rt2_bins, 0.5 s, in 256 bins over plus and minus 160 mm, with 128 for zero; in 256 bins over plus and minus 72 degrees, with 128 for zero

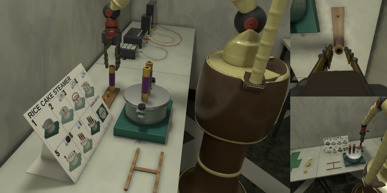R 656 19 172, -1 0 -100, 99 12 -1, 43. Base. Camera 141 1211 760, 22 -83 -51, -95 -30 6

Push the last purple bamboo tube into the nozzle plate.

0 128 128 112 128 128 128 171 128 128 128
